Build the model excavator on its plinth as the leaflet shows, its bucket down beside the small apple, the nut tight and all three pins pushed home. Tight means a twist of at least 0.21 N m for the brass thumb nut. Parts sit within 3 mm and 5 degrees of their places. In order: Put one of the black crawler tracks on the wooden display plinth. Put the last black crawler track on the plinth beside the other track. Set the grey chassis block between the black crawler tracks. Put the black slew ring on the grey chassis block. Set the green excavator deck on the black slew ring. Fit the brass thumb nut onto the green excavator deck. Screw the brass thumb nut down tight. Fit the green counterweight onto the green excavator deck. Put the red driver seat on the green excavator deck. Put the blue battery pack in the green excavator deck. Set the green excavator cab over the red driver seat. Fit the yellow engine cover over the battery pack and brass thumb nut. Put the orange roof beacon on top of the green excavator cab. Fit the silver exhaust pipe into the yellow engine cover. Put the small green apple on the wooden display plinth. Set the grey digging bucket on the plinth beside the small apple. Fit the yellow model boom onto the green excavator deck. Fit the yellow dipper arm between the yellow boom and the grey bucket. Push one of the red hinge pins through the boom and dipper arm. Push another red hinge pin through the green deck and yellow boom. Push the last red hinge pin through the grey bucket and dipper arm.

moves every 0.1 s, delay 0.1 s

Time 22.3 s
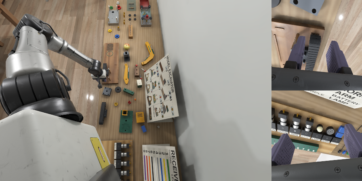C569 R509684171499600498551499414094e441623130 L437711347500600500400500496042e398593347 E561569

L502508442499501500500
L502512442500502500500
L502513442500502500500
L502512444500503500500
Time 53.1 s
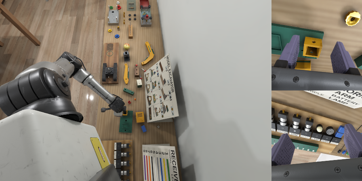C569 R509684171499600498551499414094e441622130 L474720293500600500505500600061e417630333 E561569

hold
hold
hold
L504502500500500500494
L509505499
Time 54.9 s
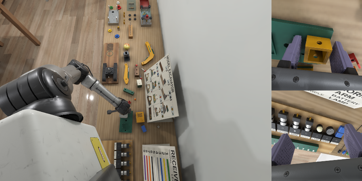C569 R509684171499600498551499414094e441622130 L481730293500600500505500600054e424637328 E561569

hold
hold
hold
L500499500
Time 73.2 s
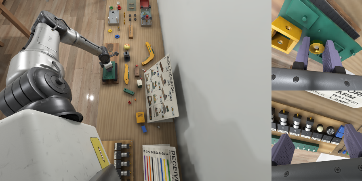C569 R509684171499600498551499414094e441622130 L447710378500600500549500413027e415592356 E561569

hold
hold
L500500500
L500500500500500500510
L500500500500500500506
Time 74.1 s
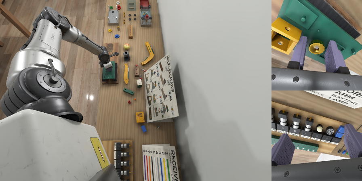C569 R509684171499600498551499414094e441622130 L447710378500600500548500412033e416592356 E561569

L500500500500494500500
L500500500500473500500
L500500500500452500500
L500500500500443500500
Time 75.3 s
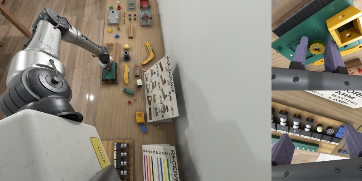C569 R509684171499600498551499414094e441622130 L447710378500600500546500589033e415592356 E561569

L500500499500442500500
L500500500500442500500
L500500500500441500500
L500500500500441500500
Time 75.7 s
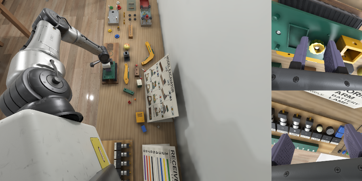C569 R509684171499600498551499414094e441623130 L447711378500600500460500592033e414593356 E561569

L501500500500442500500
L500500500500442500500e503499502
L500500500500441500500
L501500501500441500500
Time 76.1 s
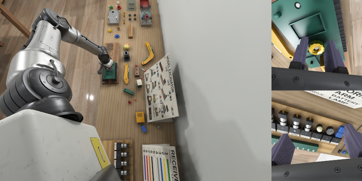C569 R509684171499600498551499414094e441623130 L447710378500600500404500527033e415593356 E561569

L499500500500442500500
L500500499500442500500
L500500500500441500500
L500500500500441499500
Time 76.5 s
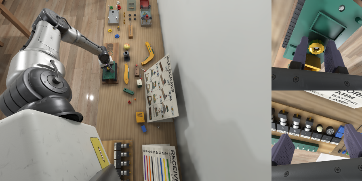C569 R509684171499600498551499414094e441622130 L447710378500600500418500443033e414593355 E561569

L499500500500442500500
L500500500500442500500
L501500500500447500500
L500500500500468500500
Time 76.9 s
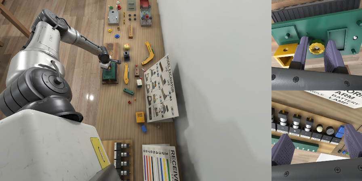C569 R509684171499600498551499414094e441622130 L447711378500600500489500401033e413593355 E561569

hold
L500500500
hold
L500500500500500500484
hold
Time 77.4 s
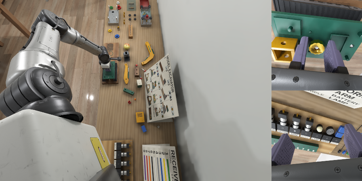C569 R509684171499600498551499414094e441622130 L447711378500600500498500400033e413593355 E561569

hold
hold
hold
hold
L500500500500506500500
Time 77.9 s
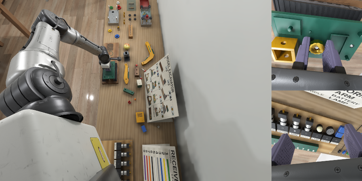C569 R509684171499600498551499414094e441622130 L447711378500600500498500400027e413593355 E561569

L500500500500527500500
L500500500500548500500e503498502
L500500500500557500500
L500500500500558500500
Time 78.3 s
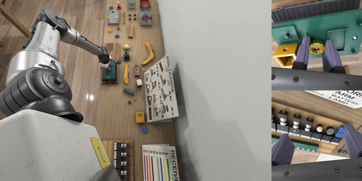C569 R509684171499600498551499414094e441623130 L447711378500600500451500413027e414593355 E561569

L500500500500558500500
L500500500500558500500
L500500500500559500500
L500500499500559500500
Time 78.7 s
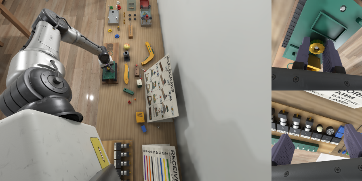C569 R509684171499600498551499414094e441622130 L447711378500600500402500483027e414593355 E561569

L500500499500559500500
L500500499500559500500
L500500499500558500500e503498502
L500500500500558500500
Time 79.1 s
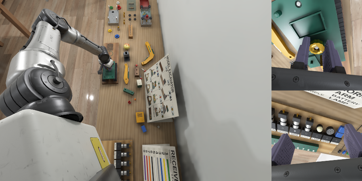C569 R509684171499600498551499414094e441623130 L447711378500600500424500565027e414593356 E561569

L499500500500559500500
L499500500500559500500
L499500500500558500500
L499500500500559500500
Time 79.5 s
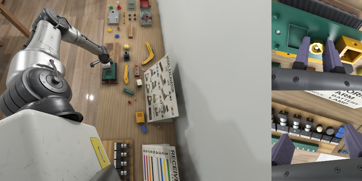C569 R509684171499600498551499414094e441622130 L447710378500600500503500600027e415593356 E561569

L499500500500559501500
L499500500500559501500
L499500500500559500500e502498501
L499500500500558500500
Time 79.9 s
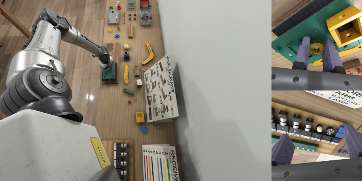C569 R509684171499600498551499414094e441622130 L447711378500600500579500561027e415592356 E561569

L500500500500558500500
L500500500500559500500
L500500500500559500500
L500500500500559500500
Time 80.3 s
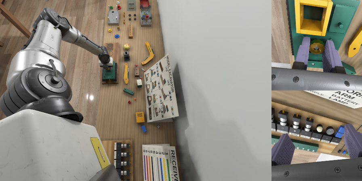C569 R509684171499600498551499414094e441623130 L447711378500600500597500477027e415593356 E561569

L500500500500558500500
L500500500500553500500e504497502
L500500500500532500500
hold
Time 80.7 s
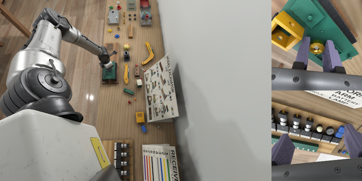C569 R509684171499600498551499414094e441622130 L447711378500600500552500414027e416592356 E561569

hold
L500500500500500500510
L500500500500500500506
hold
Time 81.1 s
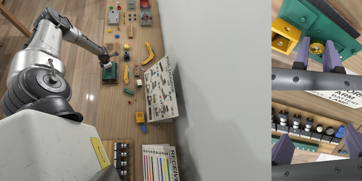C569 R509684171499600498551499414094e441623130 L447711378500600500548500413027e416592356 E561569

hold
hold
L500500500500485500500
L500500500500461500500
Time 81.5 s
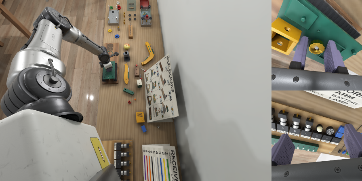C569 R509684171499600498551499414094e441623130 L447711378500600500556500417033e416592356 E561569

L500500500500446500500
L500500500500442500500
L500500500500441500500
L500500500500441500500e502499501
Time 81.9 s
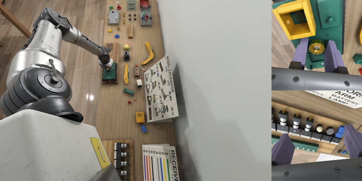C569 R509684171499600498551499414094e441623130 L447711378500600500599500487033e415593356 E561569

L500500500500441500500
L501500501500442500500
L500500500500442500500
L500500499500441500500
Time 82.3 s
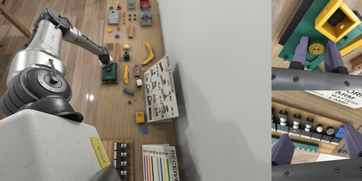C569 R509684171499600498551499414094e441623130 L447711378500600500573500569033e416593356 E561569

L500500500500441500500
L500500500500442500500
L500500500500442500500
L500500500500441500500e501499501
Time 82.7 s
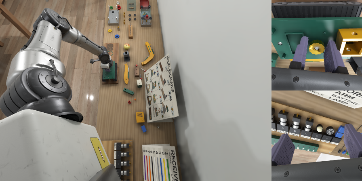C569 R509684171499600498551499414094e441623130 L447711378500600500493500600033e415593356 E561569

L500500500500441500500
L500499500500442500500
L499500500500442500500
L500500500500441500500
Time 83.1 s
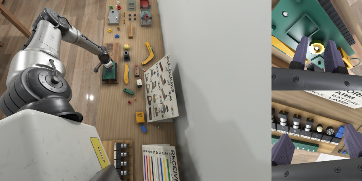C569 R509684171499600498551499414094e441622130 L447711378500600500418500558033e415593356 E561569

L501500500500441499500
L501500500500442499500
L499500500500442500500e502499501
L500500500500441500500
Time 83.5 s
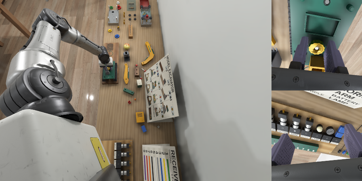C569 R509684171499600498551499414094e441622130 L447711378500600500404500473033e415593356 E561569

L501500500500441500500
L499500499500441500500
L500500500500442500500
L500500500500442500500
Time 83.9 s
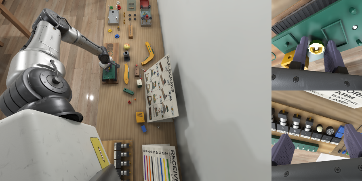C569 R509684171499600498551499414094e441623130 L447711378500600500460500408033e414593355 E561569

L501500500500457500500
L499500500500480500500
hold
hold
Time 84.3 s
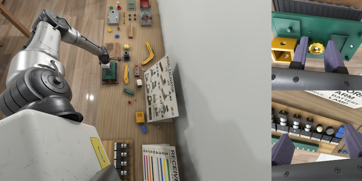C569 R509684171499600498551499414094e441623130 L447711378500600500499500400033e414593355 E561569

L501500500500501500484
hold
L500500500
hold
hold
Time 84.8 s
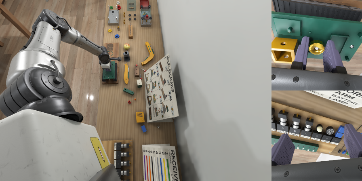C569 R509684171499600498551499414094e441623130 L447711378500600500498500400027e414593355 E561569

hold
hold
L500500500500515500500
L500500500500539500500
L500500500500554500500e503498502
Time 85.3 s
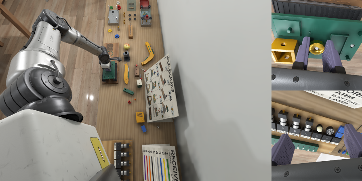C569 R509684171499600498551499414094e441623130 L447711378500600500481500402027e414593355 E561569

L500500500500558500500
L500500500500558500500
L500500500500559500500
L500500500500559500500
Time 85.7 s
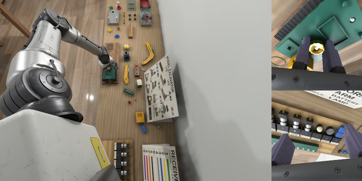C569 R509684171499600498551499414094e441622130 L447711378500600500413500451027e415593356 E561569

L500500500500559500500
L500500500500558500500
L500500500500558500500
L500500500500559500500e503499502
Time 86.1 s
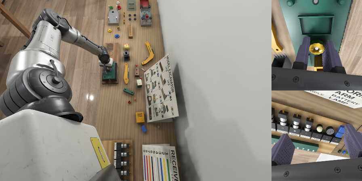C569 R509684171499600498551499414094e441622130 L447711378500600500412500547027e415593356 E561569

L500500500500559500500
L500500500500558500500
L500500500500558500500
L500500500500559500500
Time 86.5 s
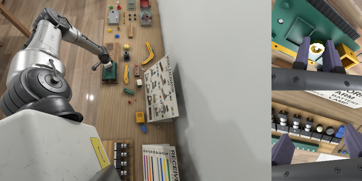C569 R509684171499600498551499414094e441622130 L447711378500600500470501595027e415592356 E561569

L500500500500559500500
L500500500500559500500
L500500500500559500500
L500500500500559500500e503498501
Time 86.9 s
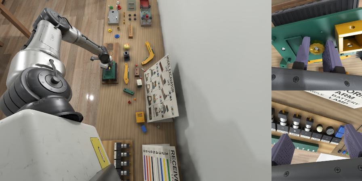C569 R509684171499600498551499414094e441622130 L447711378500600500555500583027e415593356 E561569

L500500500500558500500
L500500500500558500500
L500500500500559500500
L500500500500559500500
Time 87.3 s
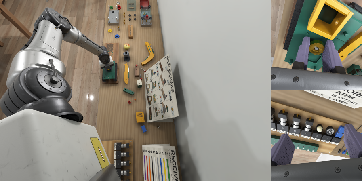C569 R509685171499600498551499414094e441623130 L447711378500600500599500510027e416593356 E561569

L500500500500558500500
L500500500500558500500
L500500500500558500500e503498502
L500500500500544500500
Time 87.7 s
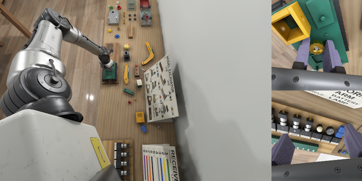C569 R509684171499600498551499414094e441623130 L447711378500600500571500430027e416592356 E561569

L500500500500520500500
hold
hold
L500500500500500500510
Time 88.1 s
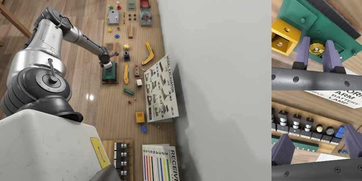C569 R509684171499600498551499414094e441622130 L447711378500600500548500412027e417592357 E561569

L500500500500500500506
hold
hold
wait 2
L500500500500494500500
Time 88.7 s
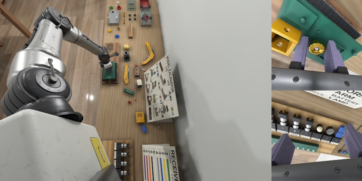C569 R509684171499600498551499414094e441622130 L447711378500600500548500413033e417592357 E561569

L500500500500473500500
L500500500500452500500
L500500500500443500500e502499501
L499500500500442500500
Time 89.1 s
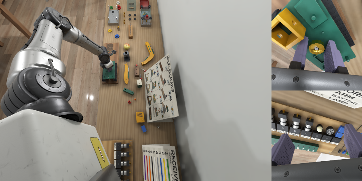C569 R509684171499600498551499414094e441622130 L447711378500600500584500446033e417592357 E561569

L500500500501442500500
L499500500500441500500
L500500500500441500500
L500500500500442500500
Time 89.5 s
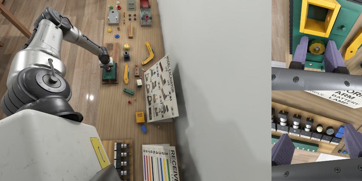C569 R509684171499600498551499414094e441623130 L447711378500600500595500531033e416592356 E561569

L500500499500442500500
L500500500500441500500
L500500500500441500500e502499501
L500500500500442500500
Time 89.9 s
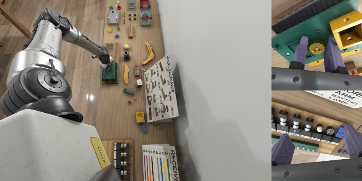C569 R509684171499600498551499414094e441622130 L447711378500600500536500593033e416592356 E561569

L501500500500442500500
L500500500500441500500
L500500500500441500500
L500500500500442500500
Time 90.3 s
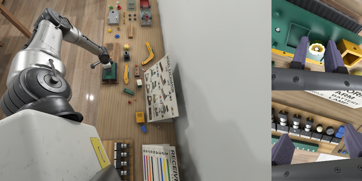C569 R509684171499600498551499414094e441623130 L447711378500600500451500587033e416593356 E561569

L500500500500442500500
L500500500500441499500e501499501
L500500500500441499500
L500499500500442500500
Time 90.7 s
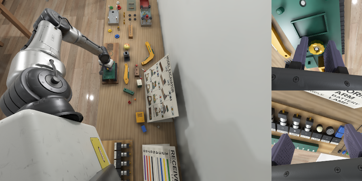C569 R509684171499600498551499414094e441623130 L447711378501600500401501517033e416593356 E561569

L499500499500442500500
L500500500500441500500
L500500500500441500500
L501500500500442500500
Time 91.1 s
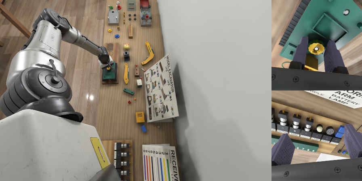C569 R509684171499600498551499414094e441622130 L447711378500600500425500434033e415593356 E561569

L500500500500442500500e502499501
L500500500500447500500
L500500501500468500500
hold
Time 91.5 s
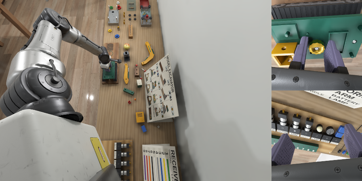C569 R509684171499600498551499414094e441623130 L447711378500600500495500400033e415593356 E561569

hold
L501500500500500500484
hold
hold
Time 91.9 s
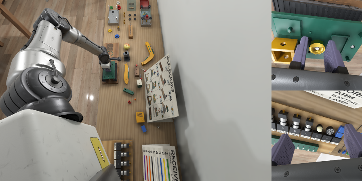C569 R509684171499600498551499414094e441623130 L447711378500600500498500400033e415593356 E561569

hold
hold
hold
hold
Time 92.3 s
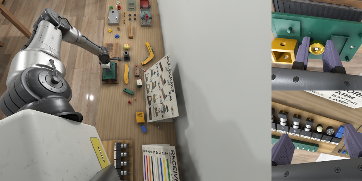C569 R509684171499600498551499414094e441623130 L447711378500600500498500400027e415593356 E561569

L500500500500515499500
L500500500500539499500
L500500500500554500500
L500500500501558500500
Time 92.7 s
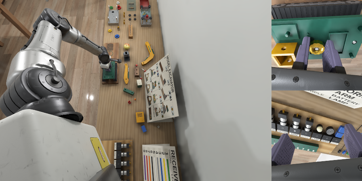C569 R509684171499600498551499414094e441623130 L447711378500600500461500408027e415593356 E561569

L500500500501559500500
L500500500500559500500
L500500500500559500500
L500500500500559500500e503498502
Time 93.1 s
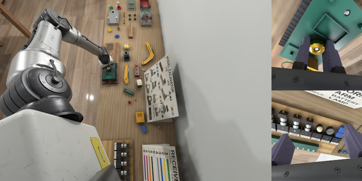C569 R509684171499600498551499414094e441623130 L447711378500600500404500472027e415593356 E561569

L500500500500559500500
L500500500500558500500
L500500500500558500500
L500500500500559500500
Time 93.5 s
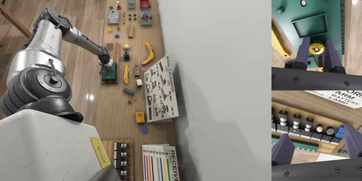C569 R509684171499600498551499414094e441622130 L447711378500600500417500556027e416593356 E561569

L500500500500559500500
L500500500500559500500
L500500500500558500500
L500500500500558500500e503498501
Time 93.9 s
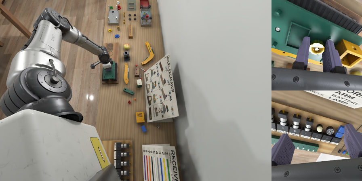C569 R509684171499600498551499414094e441622130 L447711378500600500492500600027e416593356 E561569

L500500500500559500500
L500500500500559500500
L500500500500558500500
L500500500500559500500
